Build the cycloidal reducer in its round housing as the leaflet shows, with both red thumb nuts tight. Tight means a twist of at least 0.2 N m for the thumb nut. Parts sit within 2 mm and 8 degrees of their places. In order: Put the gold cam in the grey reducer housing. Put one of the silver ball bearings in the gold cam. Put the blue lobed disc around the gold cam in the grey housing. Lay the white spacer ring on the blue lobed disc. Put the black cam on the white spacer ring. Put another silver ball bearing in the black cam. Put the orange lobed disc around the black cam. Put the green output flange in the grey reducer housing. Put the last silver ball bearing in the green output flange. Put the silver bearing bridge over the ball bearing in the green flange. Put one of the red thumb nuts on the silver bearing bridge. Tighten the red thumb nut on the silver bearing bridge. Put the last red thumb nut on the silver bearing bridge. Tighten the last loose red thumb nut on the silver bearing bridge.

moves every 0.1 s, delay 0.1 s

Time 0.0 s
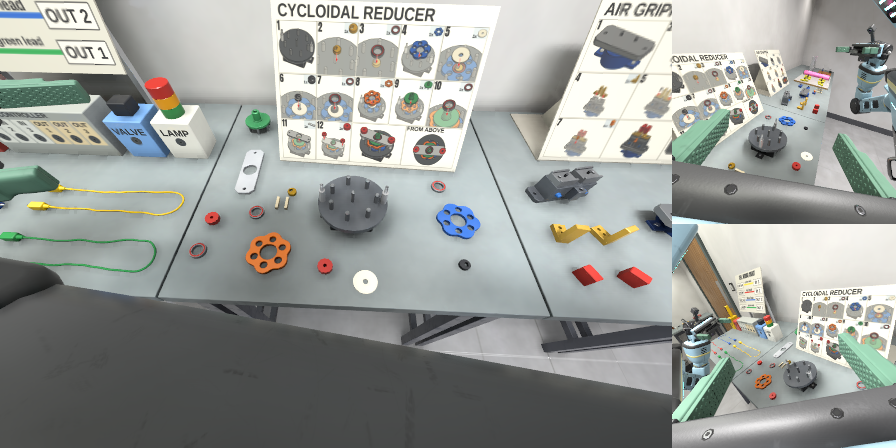C557 R571512277427511568569511572110e629580229 L437534300596508527527505404110e383600253

hold
B505499504
B518495515
B533492528
B542490536
B543490536
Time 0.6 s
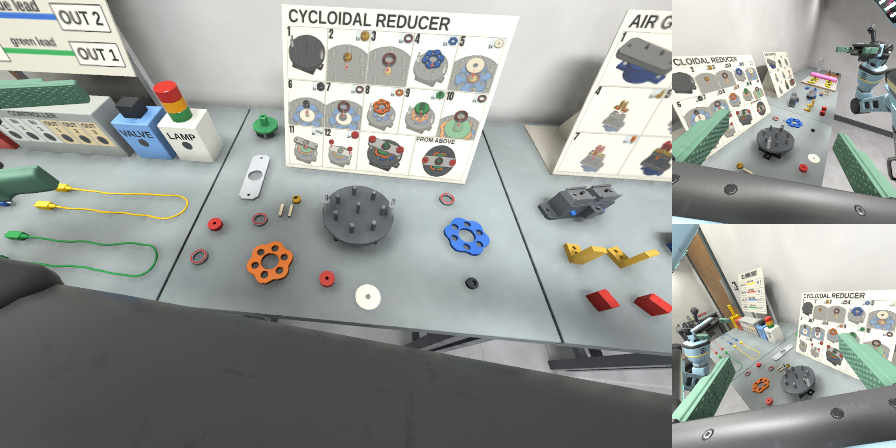C557 R571512277428511568569511572110e629580225 L437534300596508527527505404110e383600253

B534492529
B518496516
hold
hold
hold
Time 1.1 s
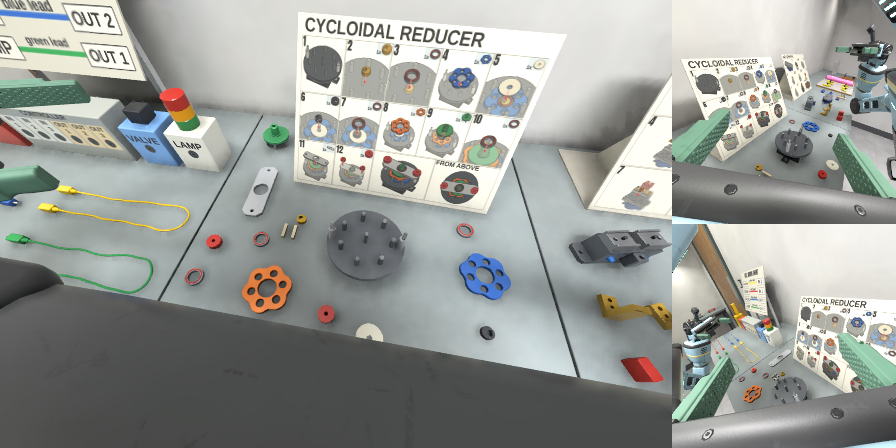C557 R571512277427511568569511572110e629580229 L437534300596508527527505404110e383600253

hold
hold
hold
hold
R500499500 L500499500
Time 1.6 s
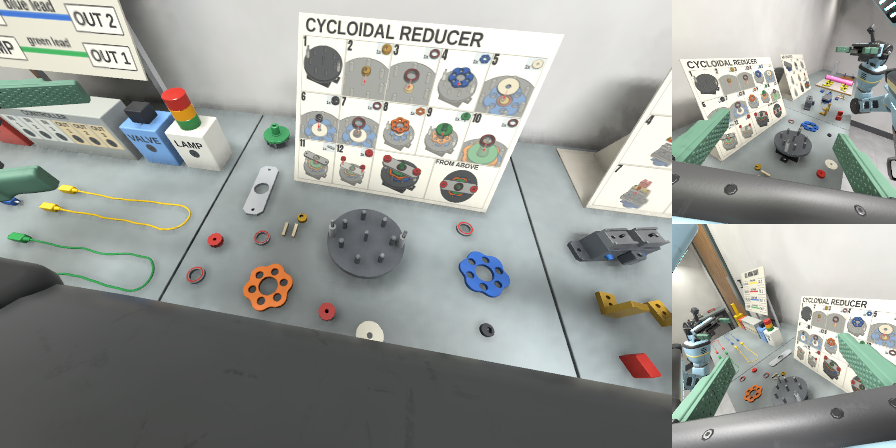C557 R571512277427511568569511572110e629580229 L437534300596508527527505404110e383600253

R500495500e502493494 L500495500e497494497
R500488499e503486489 L500488499e495486494
R500480498501500500500e503479488 L500480498501500500500e495478493
R500475498e503473488 L500475499e495474495
R500470498501500500500e505467489 L500471500501500500500e493470497
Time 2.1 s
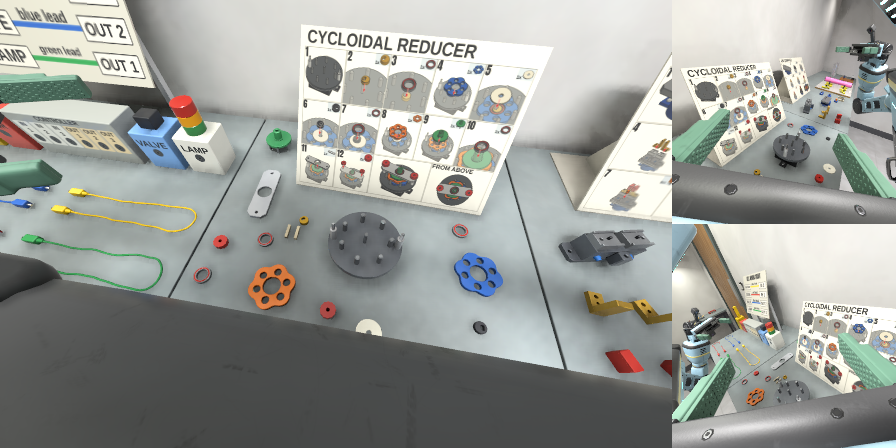C557 R571512279427511568569510572110e631580228 L437533301596507527527506404110e381600254

R499473499e503471491 L499473500e496473497
R499478499e499476493 L499477499e499476496
R500479499e497479493 L500479499e500477495
R501477499501500500500e498477493 L500477499501500500500e499476494
R500477499e498477492 L500477499e500476494
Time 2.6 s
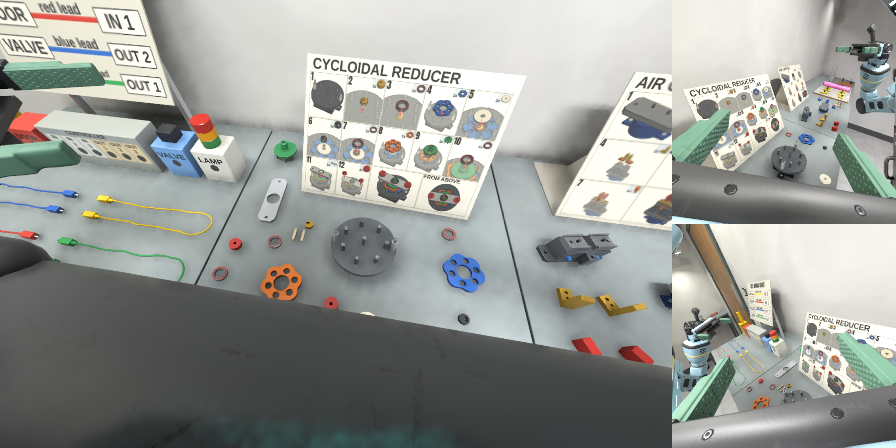C557 R571512283427510568569510572110e633578228 L438533306596507527527507404110e380598258

R500479499e497478492 L500479499e501477493
R500481499e496479491 L500480500e501477492
R500481500e496478490 L500481500e500476492
R500481501e498476488 L500481501e498475491
R500485502499500500500e497478486 L500485502499500500500e498477490
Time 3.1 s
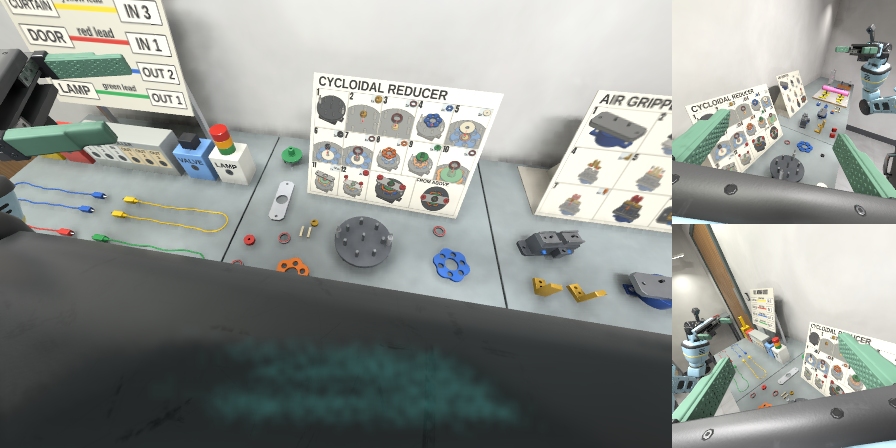C557 R573514293427510568568509572110e633580234 L440535316596507527527508404110e382599265

R501492504498500500500e495483484 L500492502498500500500e499481487
R501499505498501500500e498490487 L500500503498499501500e498489489
R501503504 L501503503498499501500e497496495
Le497500499
hold
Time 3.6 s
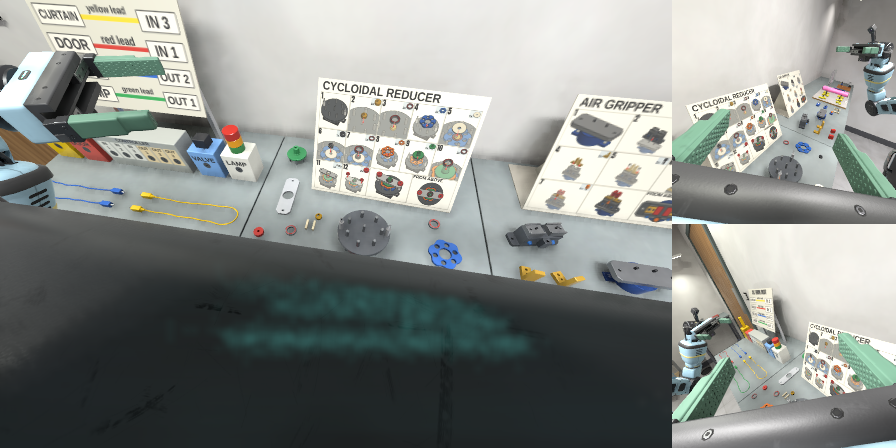C557 R575519306427512568569512572110e633581238 L442541328596508527527504404110e383599270

L499497499
R500499499500500500500 L500500499500500500460
L503505501500499501460
L507513504499498503460
L514526508498496506460
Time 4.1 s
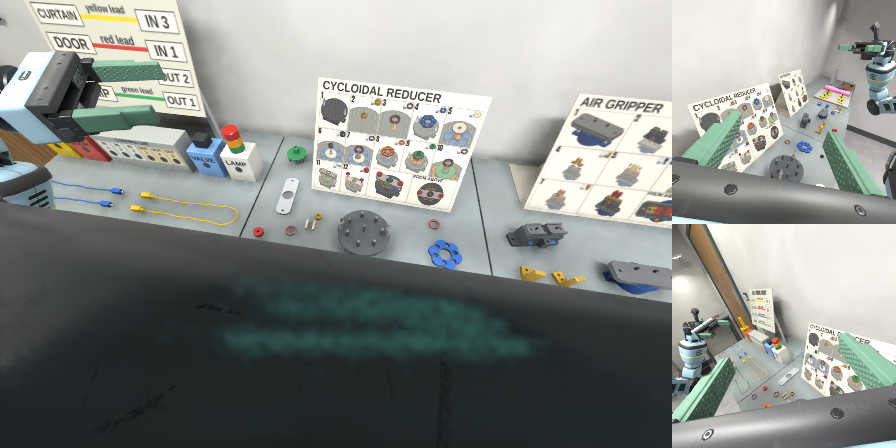C557 R575518306427511568569511572110e633581238 L443542329595509529528505404080e383599270

L520539512497494510469
L524546513496493511500
L524549512495492512500
L524549512494492512500
L525549513494492512500e505505499
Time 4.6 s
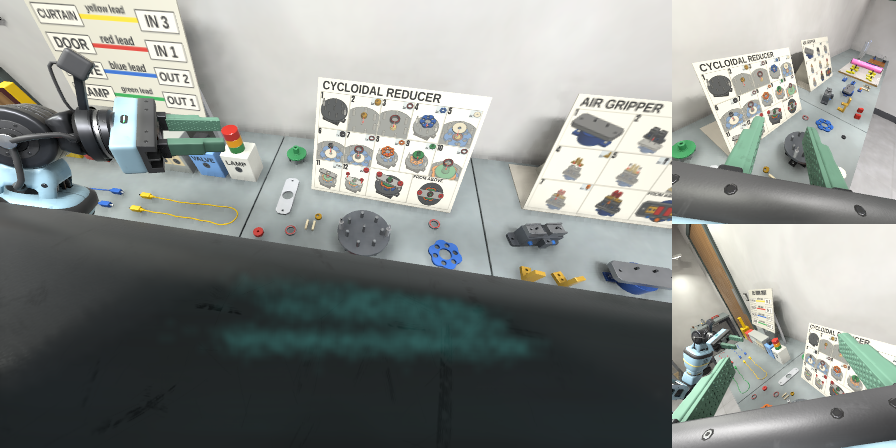C557 R575518306427511568569511572110e633580238 L454564335588529538538504408042e383602264

L526549514494492511500
L525548514494492511500
L524547512493491511500
L524547512493491511500
L524548512493492511500e524513511
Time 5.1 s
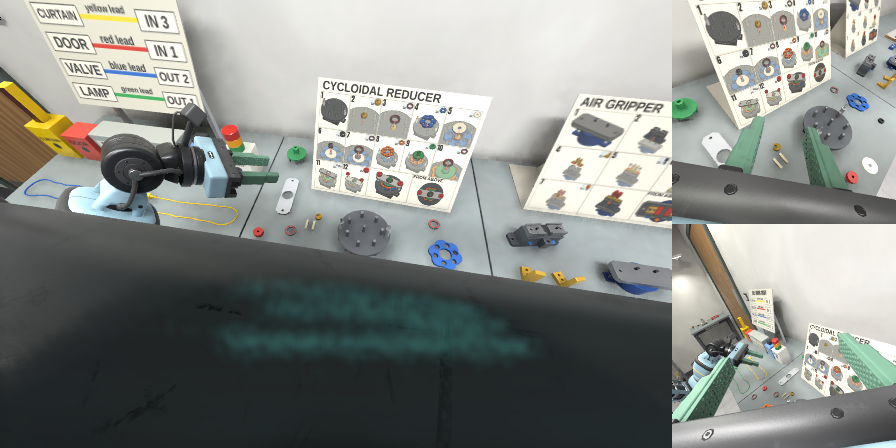C557 R575518306427511568569511572110e633580238 L468590342574551545551502414042e388605266

L523547513493492511500e529514511
L523547513492492510500
L524547512492492510500
L523549511491492510500
L522548510491492509500
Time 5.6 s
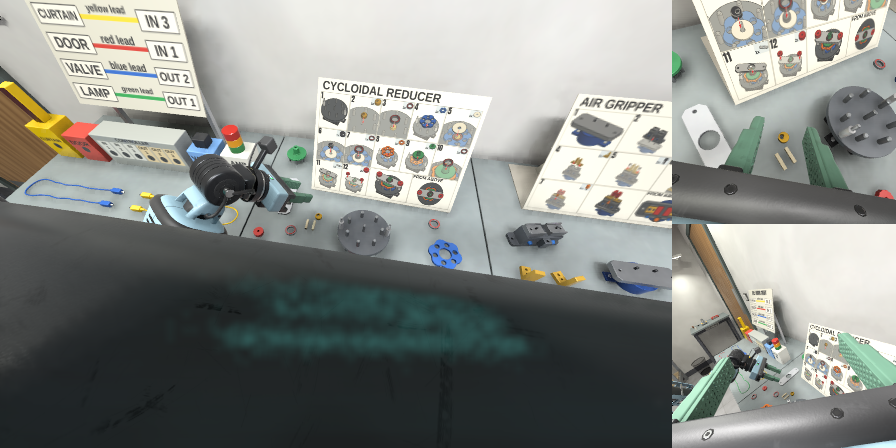C557 R575518306427511568569511572110e633581239 L481617349556570545562501422042e403612272

L517543508493494507500
L511534505496496505500
L505520502
L501508500
hold
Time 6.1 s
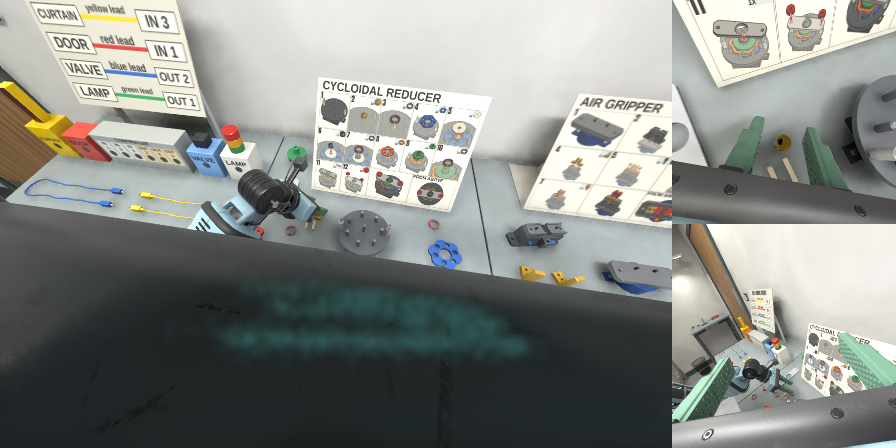C557 R575518306427511568569511572110e633581238 L487634352545578543568500427042e414615274

hold
L500503499500504500500
L501508498500509500500
L501511497500511500500
L501512497500510500500
